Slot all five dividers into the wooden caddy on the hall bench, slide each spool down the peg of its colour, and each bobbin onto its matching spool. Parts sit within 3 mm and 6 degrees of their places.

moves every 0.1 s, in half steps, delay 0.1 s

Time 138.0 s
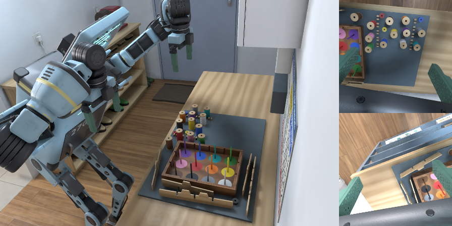C534 R438624431500600500547500588110e391604382 L503611500500600500547500588110e485593565

hold
R500494500 L500494500
R498480500e498482502 L498480502e494478501
R498464502e495464503 L498462502e491460503
R498450502500500498500e495452505 L498448502498500498500e490450500
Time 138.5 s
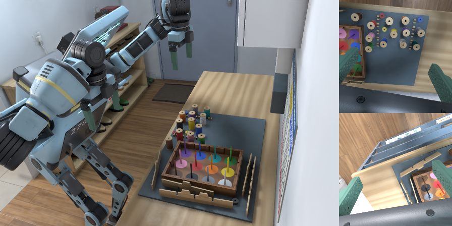C534 R438619431500600500547500588110e391600382 L503606500500600500547500588110e484588565

R500444502e497452508 L498444500e491452495
R500448500e497454508 L500448500e491454495
R500460500e495458505 L500458500e494458499
R500460500498500500500e495458505 L500462500e494460499
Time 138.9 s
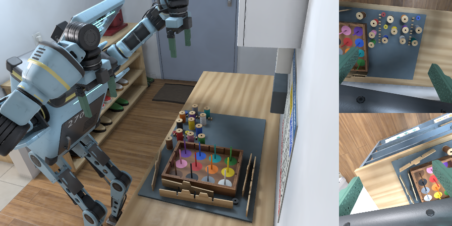C534 R438608432500600500547500588110e390590384 L502595500501600500547500588110e482578565

R500460500e495460505 L500464498e494462497
R502470498500500500500e496466501 L502472498e496466497
R502488498502500502500e496476499 L504488499502500502500e500476502
R502502498 L504500499
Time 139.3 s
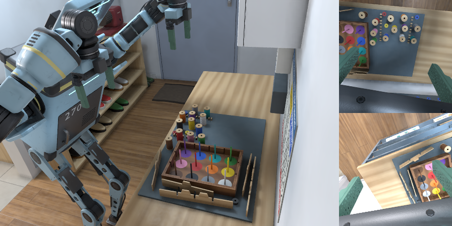C534 R438602431500600500547500588110e389583384 L503589500501600500547500588110e482571564

R502504498
hold
hold
hold
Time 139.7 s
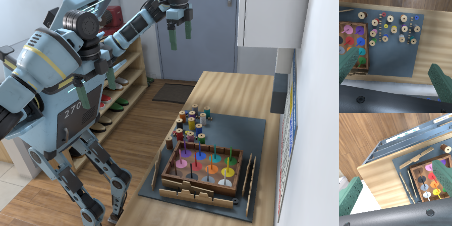C534 R438602431499600500547500588110e389583384 L503590500500600501547499588110e482571564

B502502501
L500500500 B506507504
B512513508
B518520512
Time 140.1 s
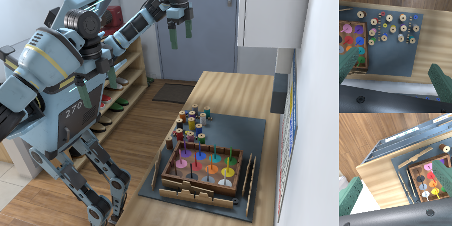C534 R442602433500600501546500589110e394583385 L506589502500600501546499589110e485571567

B523526515
B527530517
B530533519
B531535520
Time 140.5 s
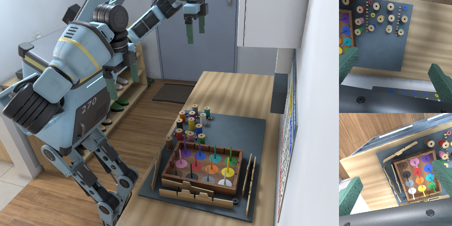C534 R462602443500600500542500591110e416583393 L523590516500600501542499591110e498571578

B531535520
B530533520
B527531518
B524527516
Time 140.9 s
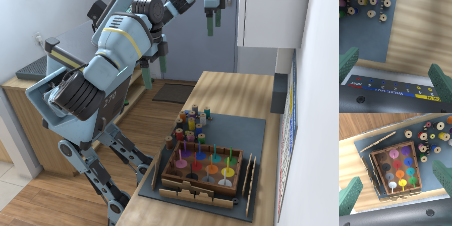C534 R485602456499600500536500593110e441583403 L541590532500600501536500593110e512571593

B520523513
B515517510
B509510506
hold
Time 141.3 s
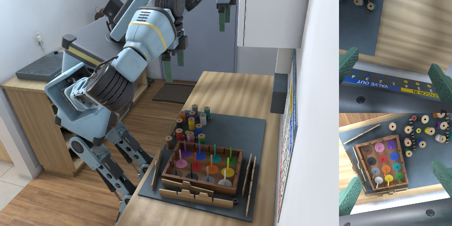C534 R497602463499600500533500594110e455583409 L551590541500600500533500594110e519571601

hold
hold
hold
hold
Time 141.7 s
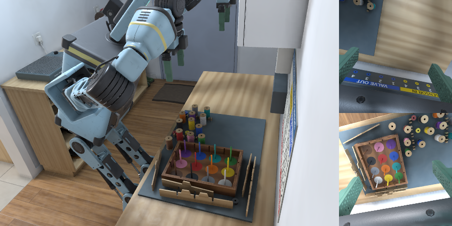C534 R496602463500600500533500594110e454583408 L549590540500600501533499594110e519571601

hold
hold
R498502498500500500460 L498500502
R500512486500500500460e485500490 L496510516
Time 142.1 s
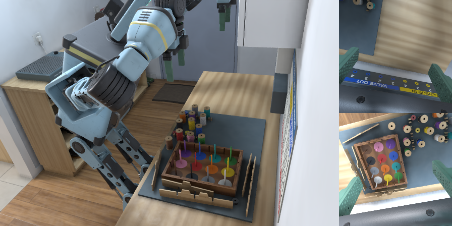C534 R496602463499600500533500594108e455583408 L550590541500600501533499594110e519571601

R503528470500500500460e471500479 L493520533
R505546452500498500460e454502469 L485532554
R506560436500498500460e443506463 L479542572
R505566428500500500460e449522462 L477548579
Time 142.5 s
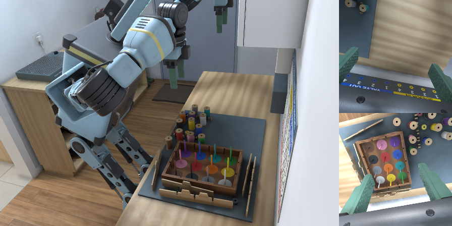C534 R497612453499600500533500595070e446584402 L547597552500600501533499594110e518575614

R505568428500498498460e459538463 L477548581
R507570428500498498460 L479548582
R507572428498498500473 L479550582
R507570428 L480546576
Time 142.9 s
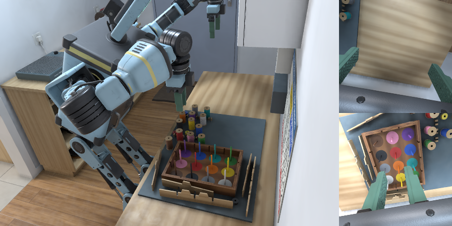C534 R499627437500600501531500595015e438593395 L542608569500600500533499594110e513585633

R505570430 L481540568
R505570430 L486528550
R505572428500498500500 L491520533
R505572428e474528488 L496510516
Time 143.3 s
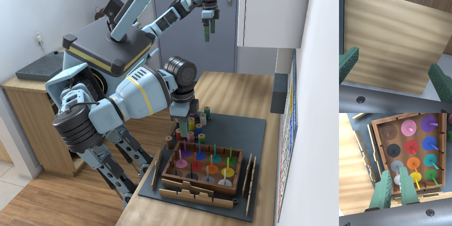C534 R500642422500600500530500595014e431603390 L539614581500600500533500594110e508592643

R505572430
R507572432
R506574434498498500500
R506570438
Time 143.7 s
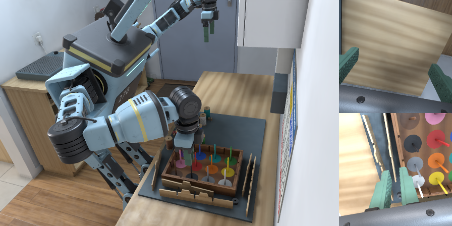C534 R502658407500600500529500596014e427609388 L538615581500600501533500594110e508593643

R504564446
R502550462
R501534478
R501518492
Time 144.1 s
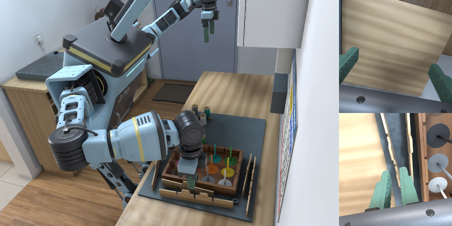C534 R502670398500600500529500596014e426613387 L538615581500600501533499594110e508593643

R500506498
hold
hold
R504510503
R505522505500498498500
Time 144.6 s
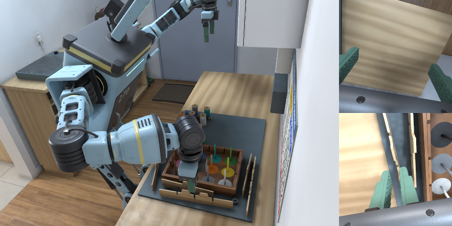C534 R502671398500600500529500596014e426614387 L538615581500600501533499594110e508593643

R504538503
R502546500
R500542500
R500530500
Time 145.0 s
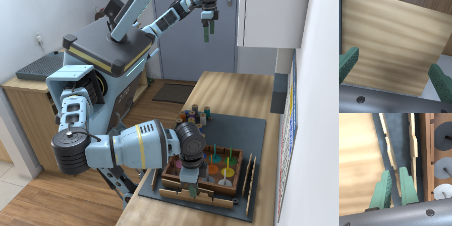C534 R503679399501600500528500596014e427617388 L538615581500600501533499594110e508593643

R500516500
R500508500
hold
hold
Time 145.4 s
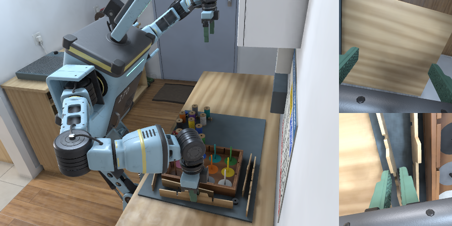C534 R503682399501600500528500596014e427618388 L538615581500600501533499594110e508593643

R500500500500500500485
hold
hold
hold
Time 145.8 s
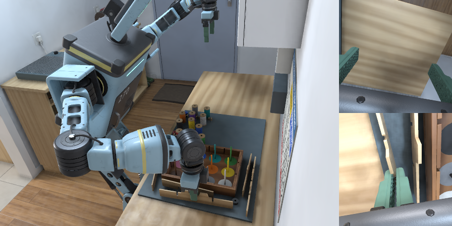C534 R503682399501600500528500596003e427618388 L538615581500600501533499594110e508593643

hold
hold
R500480502
R501456504
R507434521500502500500
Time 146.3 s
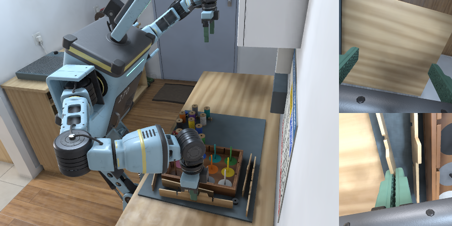C534 R503679399501600500528500596003e426616388 L538615581500600501533499594110e508593643

R514424543
R521428562500504502500
R524442577e541474512
R529466587500504500500e550476518 Le496494501
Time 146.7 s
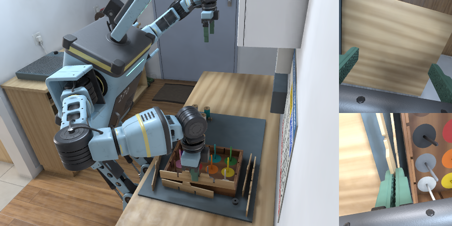C534 R506664409500600500531500595003e433611389 L538615581500600501533499594110e508593643

R527488589500506500500e553484520
R522520568
R514550543502502500500
R505554519
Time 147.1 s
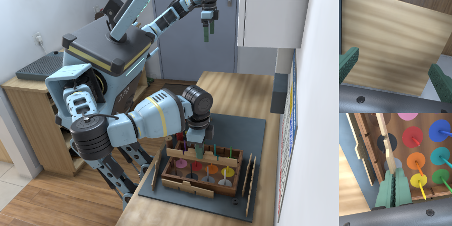C534 R511665425500600499533501594003e442611393 L538615582500600501533500594110e508592644

R501538506
R500520500
hold
hold
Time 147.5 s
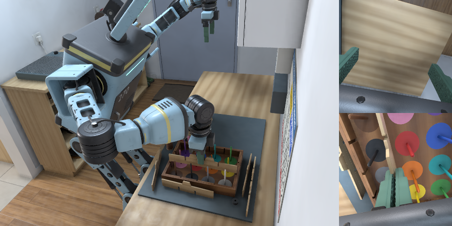C534 R512672427500600500534500594003e442613393 L538615581500600501533500594110e507591644

R500502500500500498500
R500504500
R500506500500500498500
R500506500
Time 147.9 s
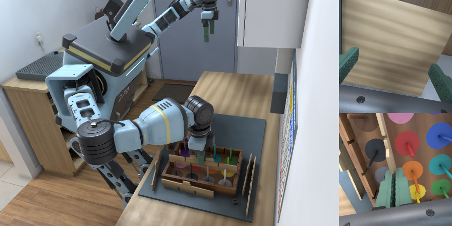C534 R512672427501600500534499594003e442614393 L538615581500600501533500594110e507591644

R500508500
R500508500
R500506500
hold
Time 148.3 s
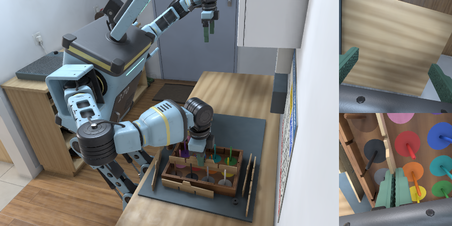C534 R512674427501600500534499594003e442614393 L538615581500600501533500594110e507591644

hold
hold
R500504500
R500508500
R500508500
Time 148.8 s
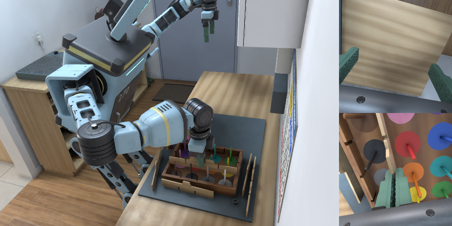C534 R512675427501600500534499594003e442615393 L538615581500600501533500594110e507591644

hold
hold
hold
R500506500
R500514500
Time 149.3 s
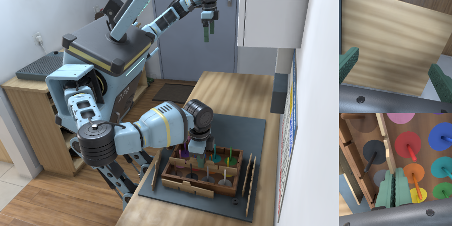C534 R512676427501600500534499594003e442615393 L538615581500600501533500594110e507591644

R500518500
R500518500
R498516500
R500512500
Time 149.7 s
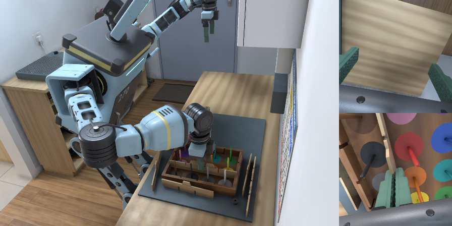C534 R511680427501600500534499594003e442617393 L538615581500600501533500594110e507591644

R500506500
hold
hold
R500502500500500500514
R500502500500500500508
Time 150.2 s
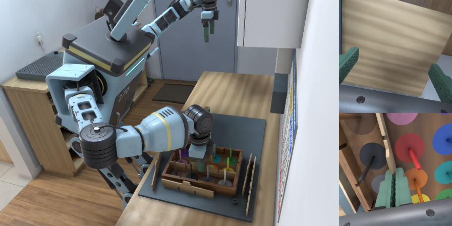C534 R511680427501600501534499594004e442617393 L538615581500600501533500594110e507591644

hold
hold
hold
hold
R500478500
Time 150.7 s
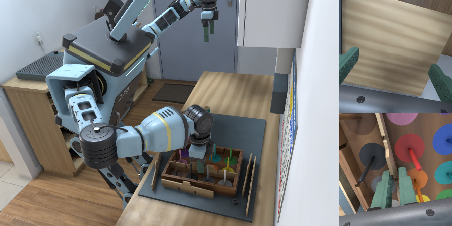C534 R511681427501600501534499594011e442617393 L538615581500600501533500594110e507591644

R500456500
R500440500
R502438500500502500504e498472500
R509452493500512500500e504474503
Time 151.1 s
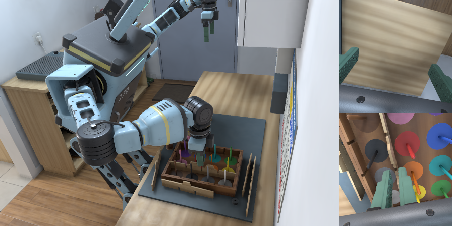C534 R512669427502600501534499594011e441612393 L538615581500600501533499594110e508592644

R518474487500524500500
R525486484500530500500
R527494482500534500500
R529496480500536500500
